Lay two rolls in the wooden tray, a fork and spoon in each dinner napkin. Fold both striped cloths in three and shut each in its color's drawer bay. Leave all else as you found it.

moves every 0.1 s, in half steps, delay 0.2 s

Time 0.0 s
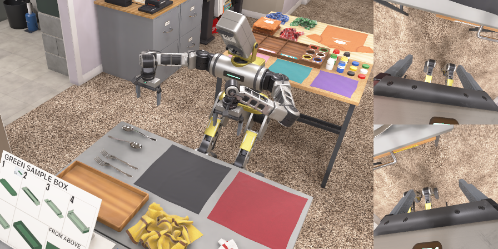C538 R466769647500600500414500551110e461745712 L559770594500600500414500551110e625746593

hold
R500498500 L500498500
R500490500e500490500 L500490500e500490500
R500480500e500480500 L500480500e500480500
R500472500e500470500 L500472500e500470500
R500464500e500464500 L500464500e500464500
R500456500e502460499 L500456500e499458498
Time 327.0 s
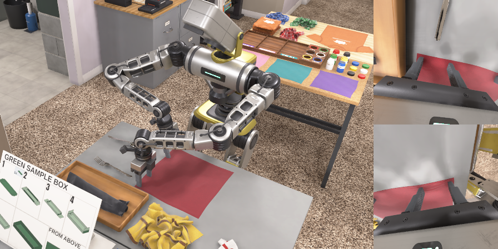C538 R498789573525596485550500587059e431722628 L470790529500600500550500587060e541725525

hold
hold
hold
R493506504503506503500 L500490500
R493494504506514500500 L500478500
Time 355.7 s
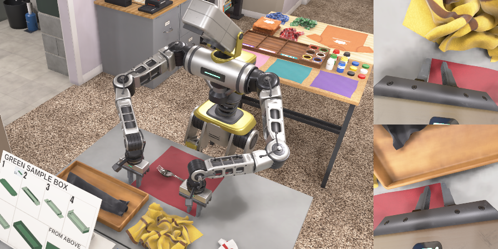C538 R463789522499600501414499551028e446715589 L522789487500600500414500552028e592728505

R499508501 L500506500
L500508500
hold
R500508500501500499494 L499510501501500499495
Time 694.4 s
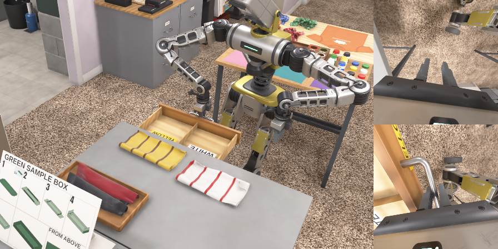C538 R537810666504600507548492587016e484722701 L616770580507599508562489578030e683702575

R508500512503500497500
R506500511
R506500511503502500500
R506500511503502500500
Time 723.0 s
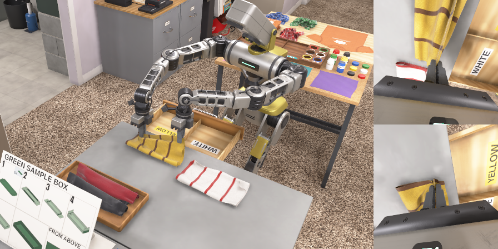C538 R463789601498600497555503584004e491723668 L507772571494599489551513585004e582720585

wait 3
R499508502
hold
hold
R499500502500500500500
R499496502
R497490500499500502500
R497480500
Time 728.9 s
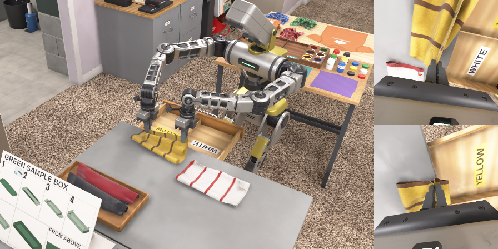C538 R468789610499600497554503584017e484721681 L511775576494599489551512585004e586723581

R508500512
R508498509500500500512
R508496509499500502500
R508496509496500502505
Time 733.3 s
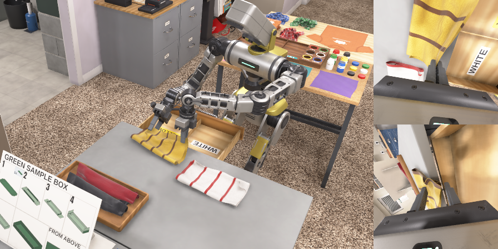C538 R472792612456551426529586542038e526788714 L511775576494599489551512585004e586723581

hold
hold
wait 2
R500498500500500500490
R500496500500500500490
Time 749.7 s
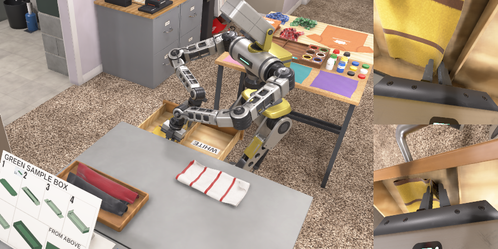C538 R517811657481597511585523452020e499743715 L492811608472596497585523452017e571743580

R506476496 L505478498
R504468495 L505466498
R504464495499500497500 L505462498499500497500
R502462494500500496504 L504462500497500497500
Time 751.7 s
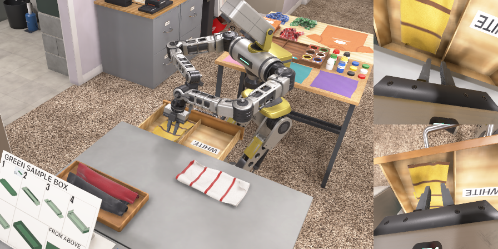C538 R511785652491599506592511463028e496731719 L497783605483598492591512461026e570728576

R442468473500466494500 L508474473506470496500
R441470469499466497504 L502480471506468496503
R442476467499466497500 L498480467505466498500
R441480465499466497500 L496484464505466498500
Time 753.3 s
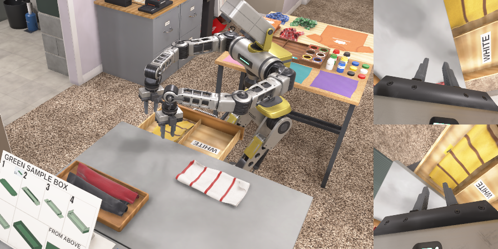C538 R471772625496600498590504543035e503721691 L493771579495600498590505544035e567722579

hold
B500500507
B501500519
B502500532
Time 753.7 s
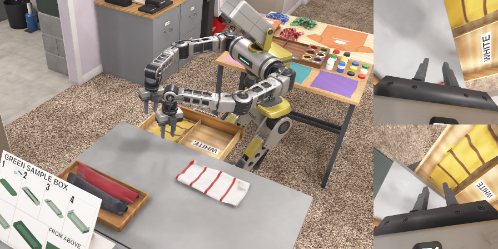C538 R471772624496600498590505544035e503721691 L494771578495600498590505544035e568722578

B502500544
R501500498 L503500499 B502500555
L504500497 B502500563
R504500497 B503500569
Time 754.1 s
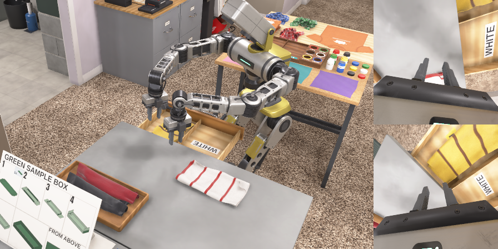C538 R479772607496600498583505555035e502721677 L507771564495600497583505555035e581722573

B503500573
B503500574
B503501573
B503501569
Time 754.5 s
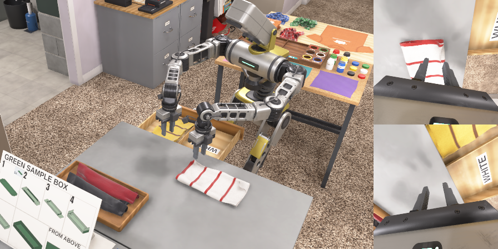C538 R498772579496600497569505572035e505721653 L535771544496600496569505572035e605722570

B503500562
B503500554
B502500544
R497500500 L498500501 B501500532
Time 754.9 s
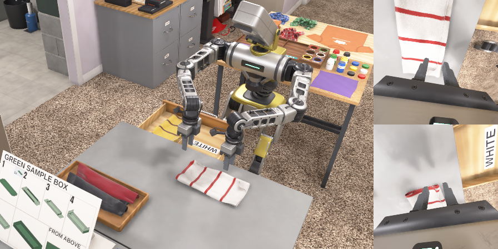C538 R519772559497600496554505584035e512721633 L562771532497600496554505584035e626723570

B501500518
R497500502
L496500501
R498500501
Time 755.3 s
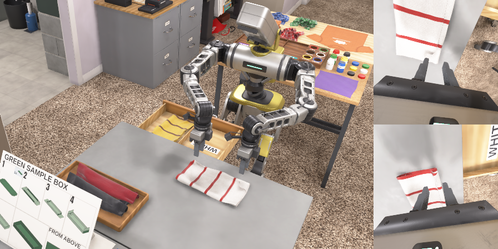C538 R527772554497600496548505587035e515721627 L572771529497600496548505587035e633723572

L500500500
hold
hold
hold
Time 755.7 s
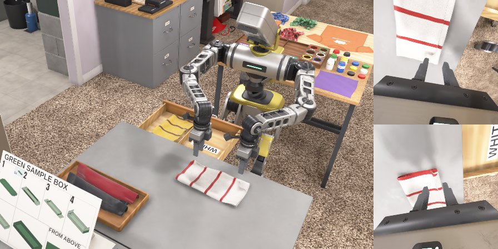C538 R526772554497600496549505587035e514721627 L571771529497600496549505587035e632722572

L501506494500500500512
L499514488498502501531
L498524482
L498530479497502499506
L500536483
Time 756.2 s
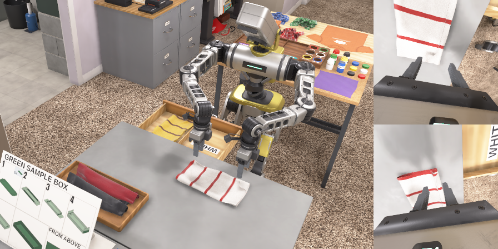C538 R526772554497600496549505587035e514721627 L571774527497600495549506587066e631724572

L501538487
L502540492
L502538496
L502530499
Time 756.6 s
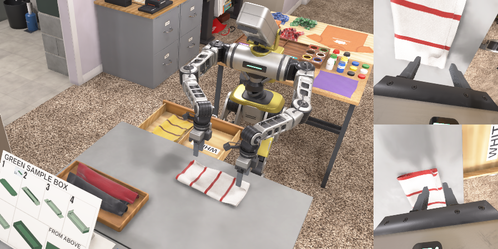C538 R526772554497600496549505587035e514721627 L571782524497600494550507586072e628727573

L500522500
L499512498
hold
L500500500
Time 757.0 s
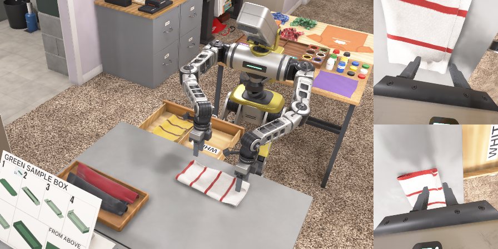C538 R526772554497600496549505587035e514721627 L571788524497600494550507586072e628730574

hold
L501500502500500500493
L502500503
L503500505500500500491
L504502507
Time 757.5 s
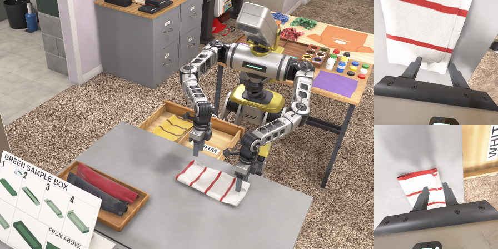C538 R526772554497600496549505587035e514721627 L571788524497600494550507586065e629730573

L504502507500500500493
L504502507
L503502508500500500493
L504502507
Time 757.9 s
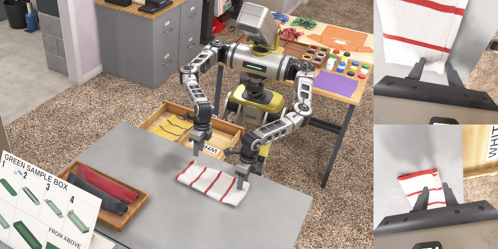C538 R526772554497600496549505587035e514721627 L572788525497600494550507586052e631731573

L503500505
L502500503
hold
hold
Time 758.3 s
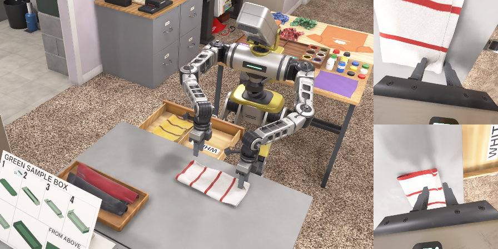C538 R526772554497600496549505587035e514721627 L573788527497600494550507586045e633731572

hold
L500502500
L499504498
L499506498
L500506500
L500506500
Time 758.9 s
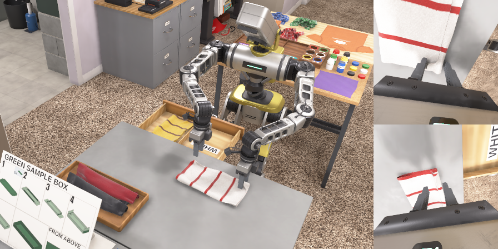C538 R526772554497600496549505587035e514721627 L573789526497600494550507586045e633731573

L500506500
L500508500
L500510500
hold
L500508500
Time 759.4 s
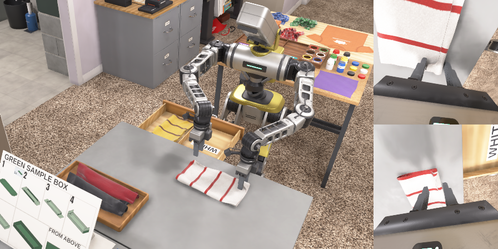C538 R526771554497600496549505587035e514721627 L573789527497600494550507586045e633732573

L500508500500500500496
hold
L499508498498500501497
hold
L499508498500500500495
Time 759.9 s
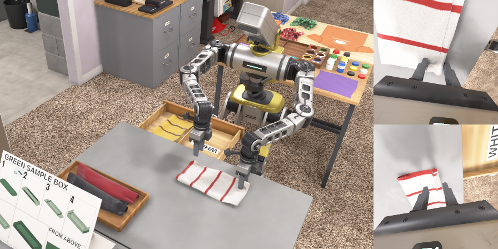C538 R526772554497600496549505587035e514721627 L573790527497600494550507586039e633732573

hold
L499508498500500500495
hold
hold
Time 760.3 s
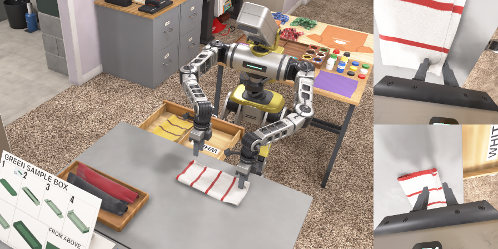C538 R526772554497600496549505587035e514721627 L573790526497600494550507586030e632732573

hold
L501508502500500500496
hold
L501508502
hold
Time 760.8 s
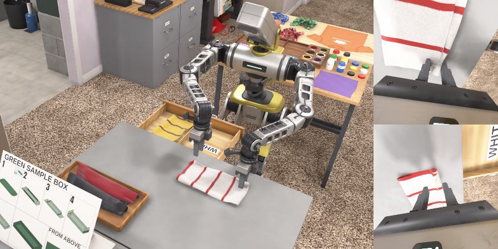C538 R526772554497600496549505587035e514721627 L573790526497600493550508586026e633732573

L501508502503500501495
hold
L501510502
hold
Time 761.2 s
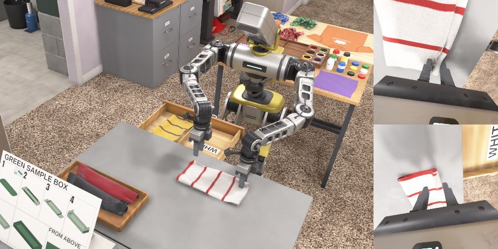C538 R526772554497600496549505587035e514721627 L573790526496600493550508586022e633732573

L501510502502500499495
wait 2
L502508503
L502508503502500499495
hold
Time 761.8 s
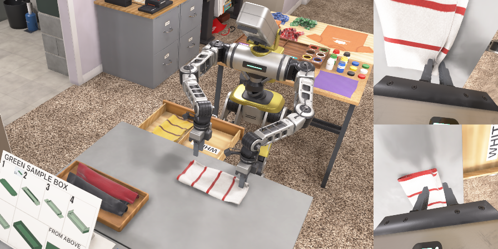C538 R526772554497600496549505587035e514721627 L573789526496600493550508586017e633732573

hold
L501510502
L501510502502500499496
L501510502502500499504
hold
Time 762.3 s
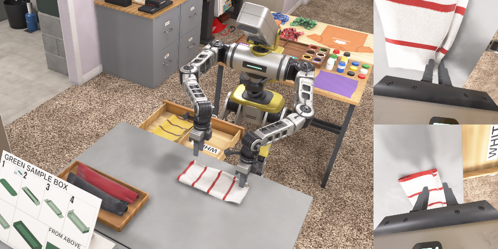C538 R526772554497600496549505587035e514721627 L573789526496600493550508586012e633732573

L501508502502500499507
L501508502502500499490
hold
L503510501501500502497
hold
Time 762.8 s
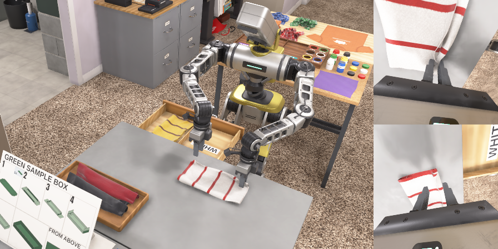C538 R526772554497600496549505587035e514721627 L573789526497600493550507586006e632732573

L503508501502500499500
hold
hold
hold
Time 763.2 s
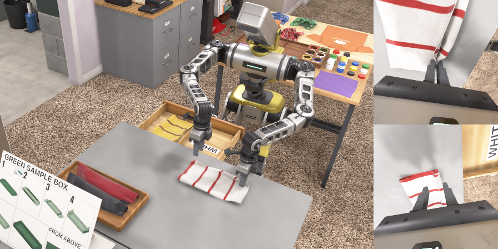C538 R526772554497600496549505587035e514721627 L573789526496600494550508586007e633732573

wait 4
R500504500 L503502501
R500510500 L500492500
R500514500 L500478500500500500500
R500514500500500500505 L497464499498500501500
R500514500 L497460499
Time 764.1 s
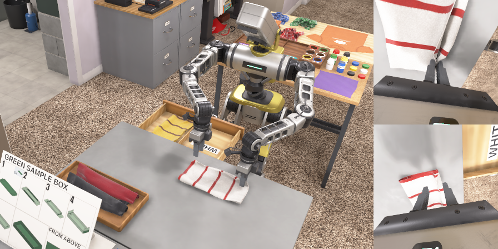C538 R526773554497600496549505587035e514721627 L573788526496600494550507586007e633731572

R501516497498500501500 L496464501498500501500
R504514495497500502500 L493464500497500502500
R507512496497500502500 L490464499497500502500
R504510495497500502500 L492472498497500502500
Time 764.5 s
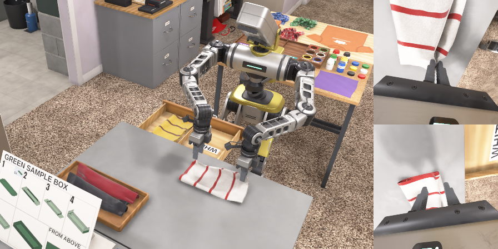C538 R527776554497600495549506587040e514723627 L572780527495600492550509586007e634727572

R501508494497500502500 L493480500
R501504497498500501505 L497490499
hold
R500500500500500500497
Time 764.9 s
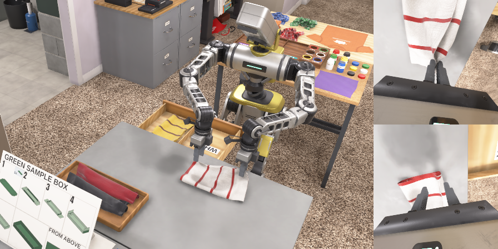C538 R527778553495600493548509587040e514724627 L570774526494599490550512586007e633725572

hold
hold
hold
hold
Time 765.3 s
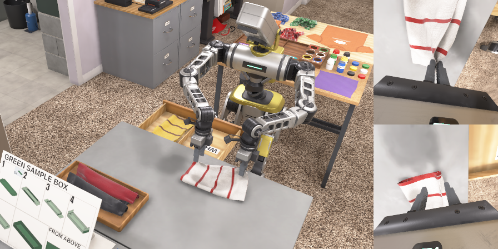C538 R527778553495600493548509587042e514724627 L570774526494599490550511586007e633725572

R506504498 L498498501
R512508499500498500500 L498494501
R516514499 L497490499
R519518497499498498500 L496488501
R517522496 L494488502
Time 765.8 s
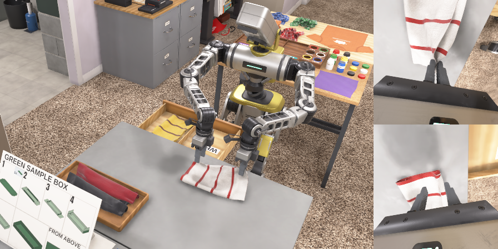C538 R529780552495600493548509588042e515725627 L570773526494599490550511586007e633725572

R511526498500498500500 L496486501
R504528499 L496484501498500501500
R503528501 L497486502
R500524500 L497490502498500501500
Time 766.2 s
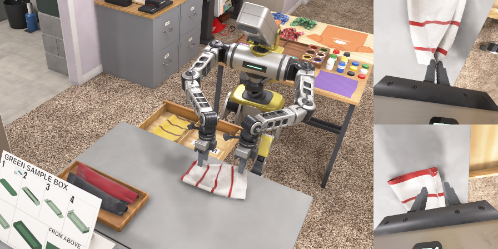C538 R532785552496600493547508588042e517727626 L569770527494599490550512586007e632723572

R500516500 L498494501498500501500
R502508499 L498496501
hold
R500500500
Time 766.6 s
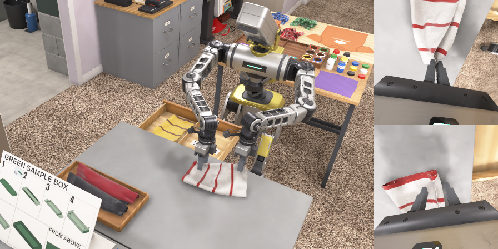C538 R532789552496600493547509588042e518729626 L568768527493599489550513586007e632723572

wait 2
R500500500
R500504500
R500506500
R500506500
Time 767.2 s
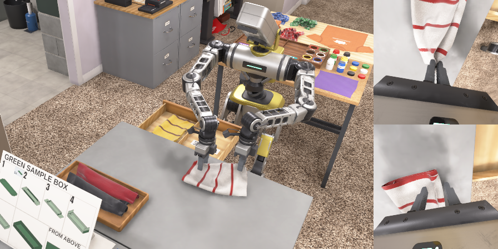C538 R532789552496600493547509588042e518729626 L568768527493599489550513586007e632723572

R500508500
hold
R500508500500500500497
hold
R499508498498500501493
hold
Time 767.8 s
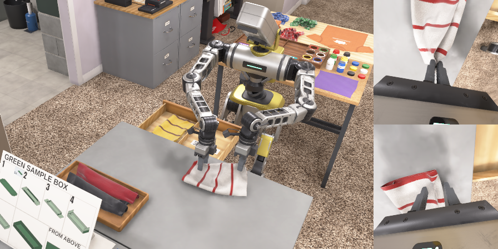C538 R532789552496600493546508588039e518730626 L568768527493599489550513586007e632723572

R498506497498500501493
hold
R498506497498500501496
hold
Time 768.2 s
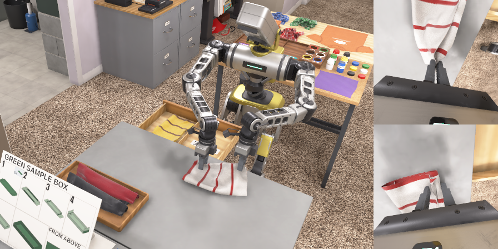C538 R532789552496600493546508588029e518730626 L568768527493599489550513586007e632723572

R499506498498500501495
hold
R497506499500500500495
hold
